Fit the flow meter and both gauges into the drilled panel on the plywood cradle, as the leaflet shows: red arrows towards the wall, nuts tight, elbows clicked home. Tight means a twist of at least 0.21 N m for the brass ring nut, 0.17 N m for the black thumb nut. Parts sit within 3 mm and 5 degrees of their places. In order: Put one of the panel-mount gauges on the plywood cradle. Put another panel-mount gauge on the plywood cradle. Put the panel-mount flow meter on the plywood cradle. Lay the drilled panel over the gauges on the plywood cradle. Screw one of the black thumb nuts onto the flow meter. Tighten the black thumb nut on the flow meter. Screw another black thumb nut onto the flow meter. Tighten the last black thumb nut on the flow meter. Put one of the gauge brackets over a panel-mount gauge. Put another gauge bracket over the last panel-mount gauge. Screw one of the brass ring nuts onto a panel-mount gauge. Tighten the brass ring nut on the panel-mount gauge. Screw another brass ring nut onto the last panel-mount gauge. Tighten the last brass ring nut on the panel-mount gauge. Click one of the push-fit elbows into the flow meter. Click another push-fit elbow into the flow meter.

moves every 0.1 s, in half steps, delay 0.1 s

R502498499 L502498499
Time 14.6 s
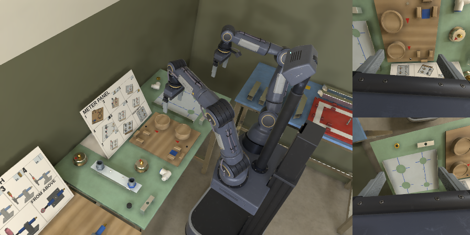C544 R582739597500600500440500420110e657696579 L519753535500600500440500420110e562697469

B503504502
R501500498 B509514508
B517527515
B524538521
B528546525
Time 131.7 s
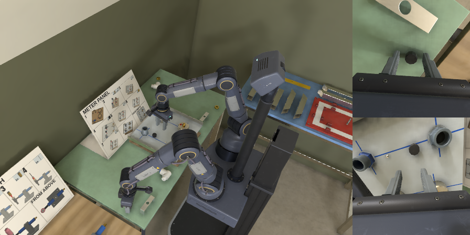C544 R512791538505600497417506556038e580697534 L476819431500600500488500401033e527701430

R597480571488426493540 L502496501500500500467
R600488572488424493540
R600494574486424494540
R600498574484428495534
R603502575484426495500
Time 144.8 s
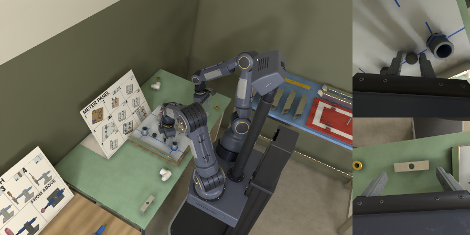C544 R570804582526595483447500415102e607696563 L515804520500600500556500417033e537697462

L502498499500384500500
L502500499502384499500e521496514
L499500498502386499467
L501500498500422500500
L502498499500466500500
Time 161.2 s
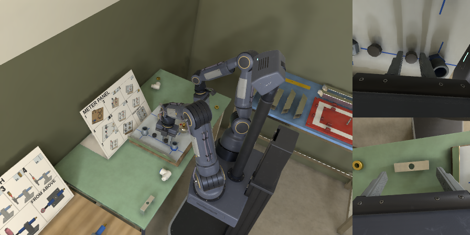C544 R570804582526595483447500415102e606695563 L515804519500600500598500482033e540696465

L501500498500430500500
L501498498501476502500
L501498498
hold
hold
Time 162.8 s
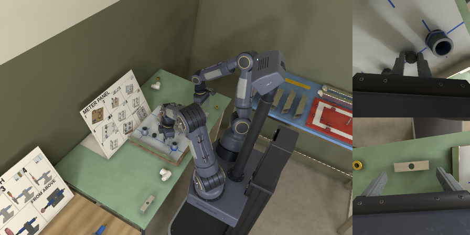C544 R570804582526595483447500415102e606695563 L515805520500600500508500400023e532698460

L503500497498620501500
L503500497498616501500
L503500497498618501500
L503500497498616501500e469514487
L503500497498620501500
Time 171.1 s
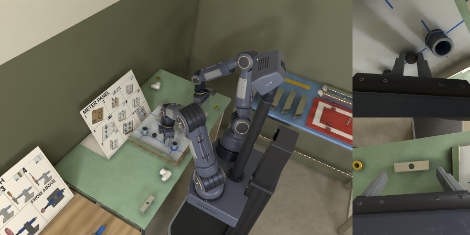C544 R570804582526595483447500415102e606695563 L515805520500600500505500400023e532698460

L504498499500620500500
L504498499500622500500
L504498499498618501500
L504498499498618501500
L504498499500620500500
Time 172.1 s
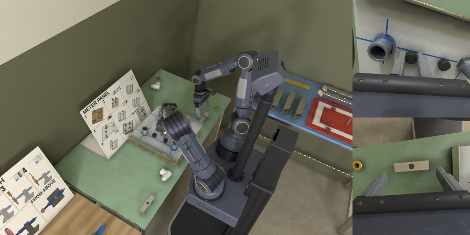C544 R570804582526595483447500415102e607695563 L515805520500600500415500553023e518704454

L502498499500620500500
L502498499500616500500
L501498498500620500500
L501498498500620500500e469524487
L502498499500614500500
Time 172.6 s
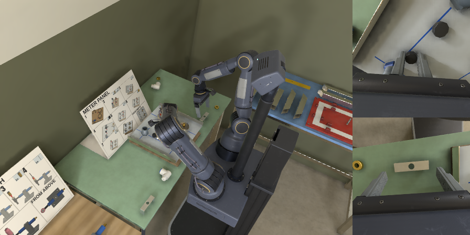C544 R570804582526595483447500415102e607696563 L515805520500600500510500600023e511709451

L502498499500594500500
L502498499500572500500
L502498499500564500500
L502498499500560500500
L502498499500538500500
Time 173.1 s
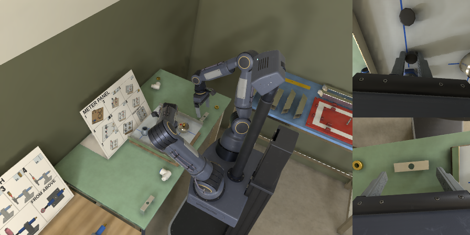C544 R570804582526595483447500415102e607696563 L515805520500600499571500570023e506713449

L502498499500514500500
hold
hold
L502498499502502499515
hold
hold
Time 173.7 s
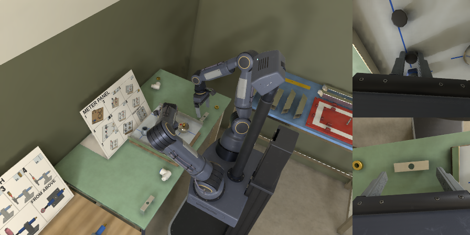C544 R570804582526595483447500415102e607696563 L515805520500600500575500566023e506714449

hold
hold
hold
R503508497 L501486498
R507522496 L501464498
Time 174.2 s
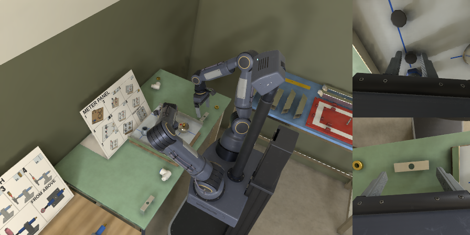C544 R571804581526595483447500415102e606696563 L515804520500600500576500565038e506713449

R512536492 L499454490500488500500
R514544491 L496460474500468500500
R514544491 L492468454500446500500
R512540492 L489472436498426501500
R508526493500500500460 L487478424498416501500
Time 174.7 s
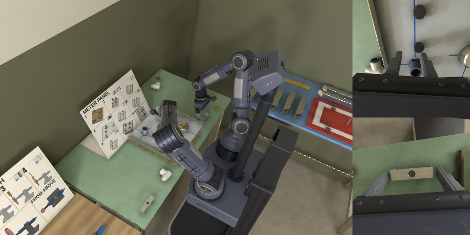C544 R573814580526595483447500415102e601697565 L514795513500600500554500584038e513708442

R505512496500500500460 L486484421500414500500
R501502498502500501460 L485490419500414500540
R502498499502500499460 L485494419500414500540
R502498499500500500460 L485498419500414500540
R500498500500500500490 L485500419500414500540
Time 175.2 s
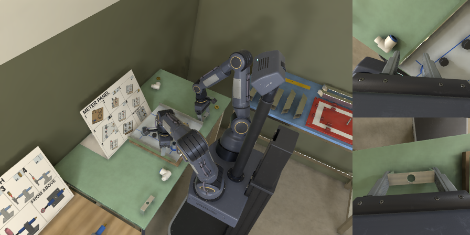C544 R574817579526595483447500415085e598698565 L509792490500600500469500595061e537698425

R500498500500500500490 L486502421498416499540
R502498499500500500490 L485504419498414501527
L486506421500414500500
L486506421500416500500
L485508419500414500500
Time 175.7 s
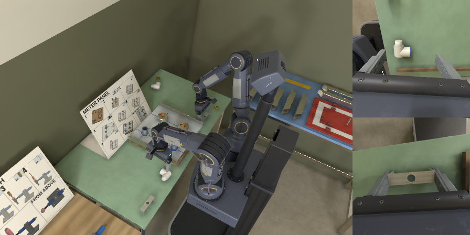C544 R574817579526595483447500415085e598698565 L505793469500600500411500545102e554695422

L485510419500414500500
L485512419498414501500
L485512419498414501500
L487514423500414500500
L487516423500414500500
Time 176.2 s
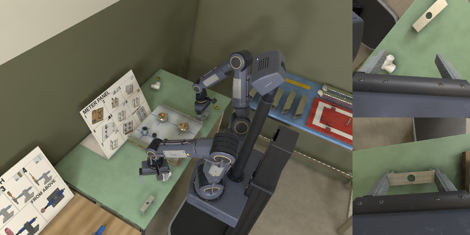C544 R574817579526595483447500415085e598698565 L501797448500600501406500466102e561694423

L487520424500418500500
L488522426498420501500
L491520442498434501500
L493518456500448500500
L496512474500468500500
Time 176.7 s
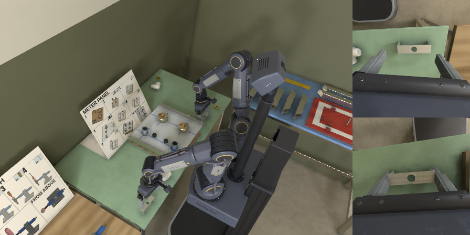C544 R574817579526595483447500415085e598698565 L497802431500600501446500416102e558694424

hold
L501500498
hold
hold
R500470500
R500442500
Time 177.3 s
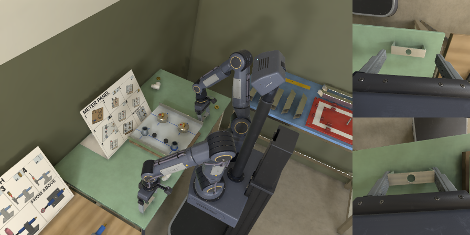C544 R574817579526595483447500415085e598698565 L497803430500600500451500413102e557694424

R502424499
R501420496
R486424483
R470434470500498500500
R451440448
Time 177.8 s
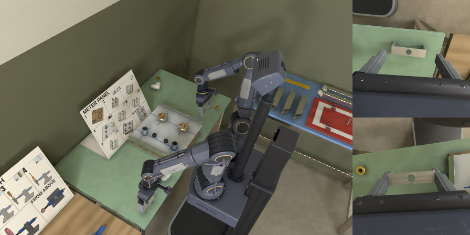C544 R572797577526595484447500415085e615695561 L497803430500600500451500413102e557694424

R436448434500496500500
R426458424
R423470421498498499500
R421482420498498501500e434496474
R424496423498498501500e432500469
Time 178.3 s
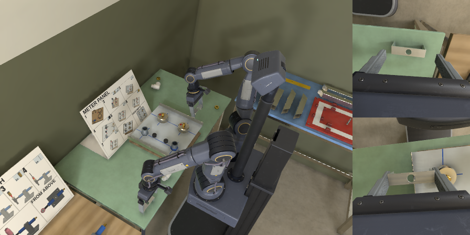C544 R553786559527595485449501414085e605694557 L497803430500600500451500413102e557694424

R438512433499498502500e435504472
R454526451501498502500e444506480
R475538474
R493542492
R502528501498500501500
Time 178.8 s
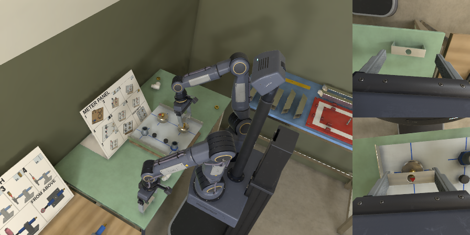C544 R541790546527595485451501413085e592695552 L497803430500600500451500413102e557694424

hold
hold
hold
hold
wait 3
R504516501
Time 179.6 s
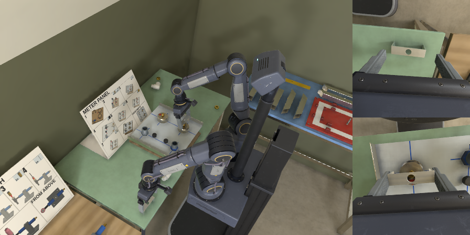C544 R541794546527595485451500413085e590695553 L497803430500600500451500413102e557694424

R504532501
R502532499
R502522499
R504518501
R502516501
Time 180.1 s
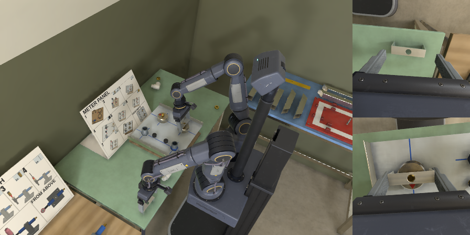C544 R541801546527595485451500413085e586697553 L497803430500600500451500413102e557694424

hold
R504502499
hold
hold
R502500501500500500515
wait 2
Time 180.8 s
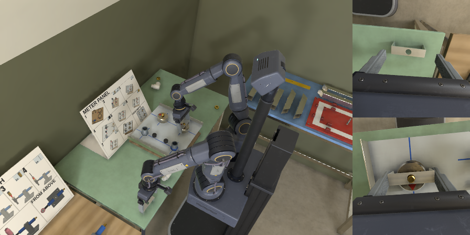C544 R541803546527595485451500413085e585697553 L497803430500600500451500413102e557694424

R502498499
R502494499 L501502502
R495474504 L500514508500504500500
R488454510 L498528515498508501500
R485450526503502503500 L500542513
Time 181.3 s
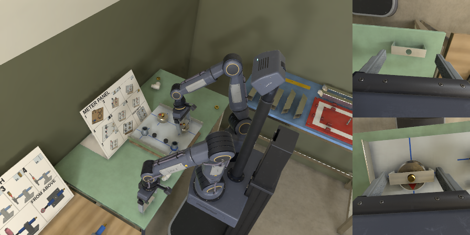C544 R540799547527595485451500413100e587696553 L497806431500600500449500414102e553695423

R482460545506502505500 L501550504
R475470575509504508500 L504550499
R469478602512506511500 L502542499501500502460
R467486617513508515500 L502524501501502502460
R466492621513508515460 L502506501500500500460
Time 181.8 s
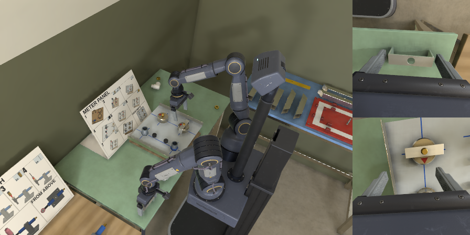C544 R533790565520598491447503415100e589697557 L497818432500600500448500415102e543697421

R467498625513508515460
R465504626513508515460 L502498499500500500500
R467508625513508515500
R466510621515508514461 L502498499500500500460
R467512623515508516500 L502498499500500500460
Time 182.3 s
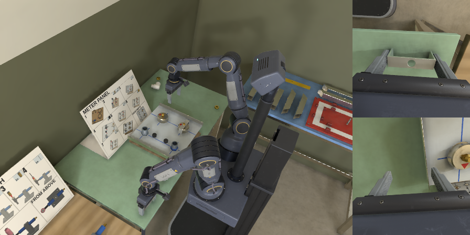C544 R523791598507600501441505420067e582702564 L497818432500600500448500415085e543697421

R467514623514508517500 L502498499500500500490
R467516623512508517500 L502498499500500500490
R466518621512508517500 L502500499500500500490
R466522621514508517500
R466524621514508517500 L502498499
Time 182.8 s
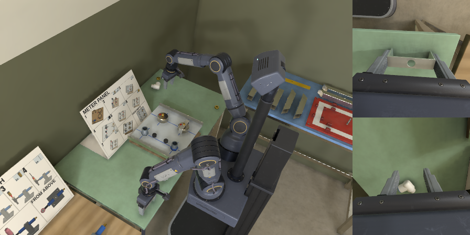C544 R514795631493599512434504425050e573713576 L497818432500600500447500415085e543697421

R465526617512508517500
R467530619512508517500
R468534612512506517500
R470536601510506518500
R478534578509506514500
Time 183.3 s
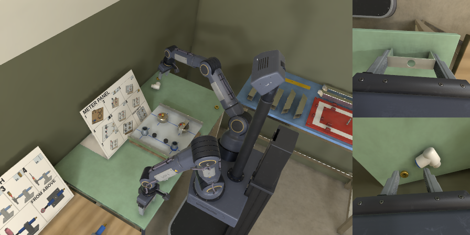C544 R506802659482596522429503429050e567728589 L497818432500600500448500415085e543697421

R484528551505504511500
R491514524
hold
hold
hold
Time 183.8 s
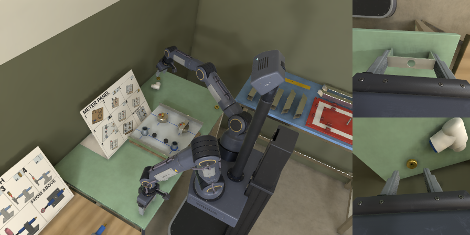C544 R503808672476594526427500432050e565741596 L497818432500600500448500415085e544697421

hold
hold
R499498496
hold
hold
hold
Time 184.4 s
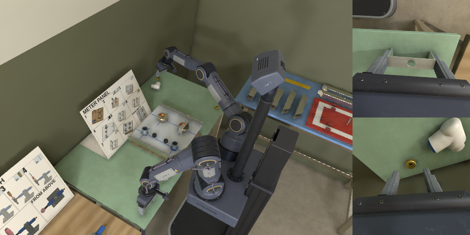C544 R502808671475593526427500432050e565740596 L497818432500600500448500415085e543697421

L502478501
L502456508
L503446530
L507448556
L510450581
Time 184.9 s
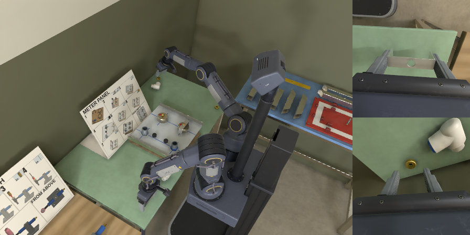C544 R502808671475593526427500432050e565740596 L497811435500600500447500415085e550696422

L511454597502498499500
L511460605
L511466605
L512468607
L512472607
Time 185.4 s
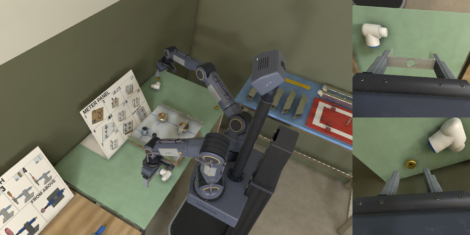C544 R502808672475593526427500432050e565741596 L499799460500600499448499414085e551695422

L513474611502498499500e426518506
L513476611
L513478609
L513480609
L511482612
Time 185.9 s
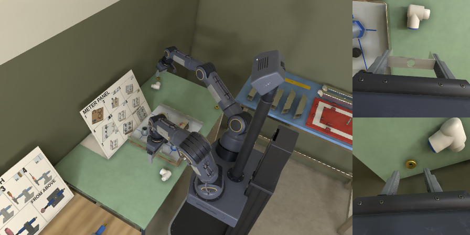C544 R502808671475593526427500432050e565740596 L503792492500600500449500414085e528701428

L511484610500498500500
L513486611
L513488611
L512490607
L512492607
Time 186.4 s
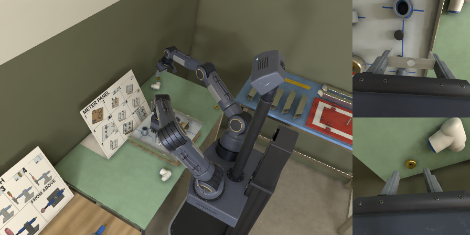C544 R502808672475593526427500432050e565740596 L505789519500600499450499413085e514707445

L513494611502498501500e472536599
L511496612
L511498612
L511504605
L512512586
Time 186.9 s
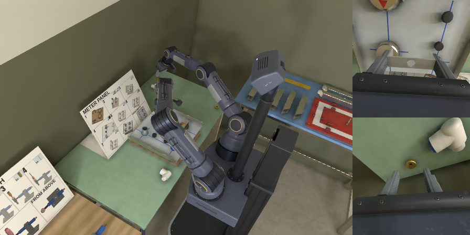C544 R502808672475593526427500432050e565740596 L509788552500600499451499413085e509718477

L507520565
L502530533
L500536508
L501524498
hold
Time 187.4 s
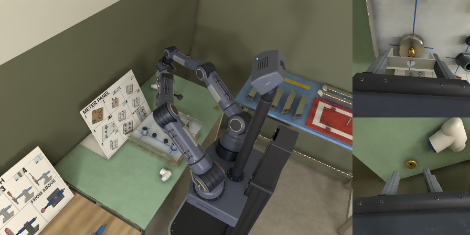C544 R502808672475593526427500432050e565740596 L510795564500600500451499413085e510723486

hold
hold
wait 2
L498498494
hold
hold
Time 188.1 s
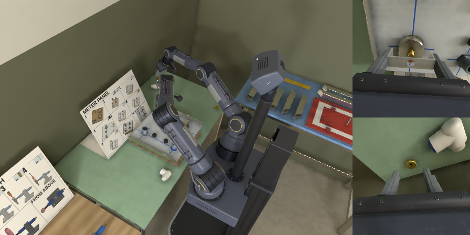C544 R502808672475593526427500432050e565740596 L510796563500600500451500413085e510723486

hold
L501514498
L502530499e488518508
L501532498
L501524498
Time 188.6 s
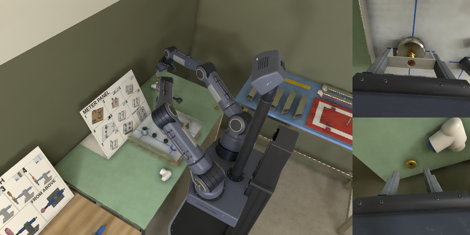C544 R502808672475593526427500432050e565740596 L510801563500600500451500413085e508725487

L501518498
L501514498
L501508498
hold
hold
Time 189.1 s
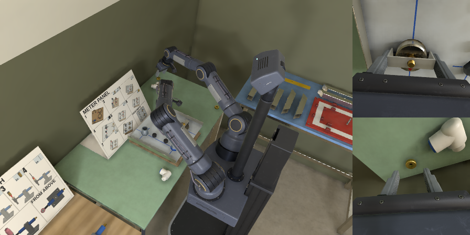C544 R502808672475593526427500432050e565740596 L510804564500600500451499413085e508726488

L501500498500500500515
hold
hold
hold
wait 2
R498510501 L501484496
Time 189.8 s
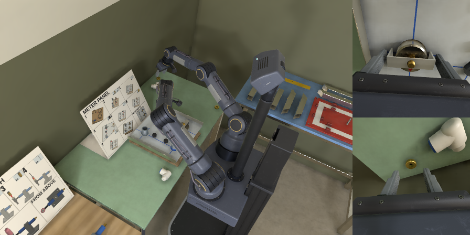C544 R502808672475593526427500432050e565740596 L510804564500600499451499413100e508726488

R496530507 L499460496
R493546511 L501444489501498498500
R491546511 L503446474501494496500
R492534507502500499460 L502452445501486496500
R496514501502500499460 L502458411500480494500
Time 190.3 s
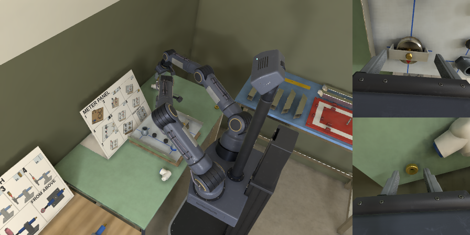C544 R501818675476594526427500432050e563750598 L510794560501600500454501411100e509720480

R499498496501500502460 L501464389501476491478e495458395
R501496496501500502500 L503474380501474489500
R501498498500500500461 L501482374498472488500
L502488376498472488500
L503494374498472488500
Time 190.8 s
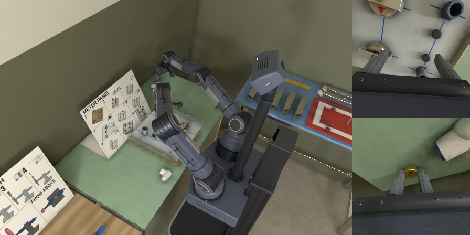C544 R500819675476593526427500432027e563751599 L510787531509600502475504403084e512708451

L502500372498472488500
L502508372496474489500
L502512376496474489500
L502520378496474489500
L503528380495474489500
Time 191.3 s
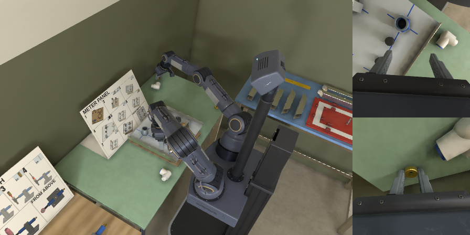C544 R500819675476593526427500432027e563751599 L510788501518598504498504400078e527701430

L502536391495476489500
L503540415495480491500
L502544445496486493500
L501544477
L500534494
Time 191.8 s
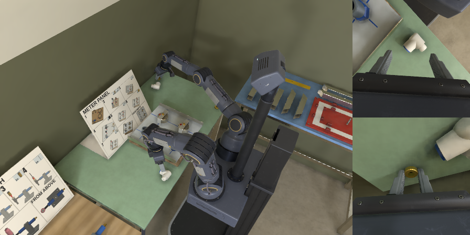C544 R500819675476593526427500432027e563751599 L511799476526596505519500402078e537699423

L501516498
L502502499
hold
hold
hold
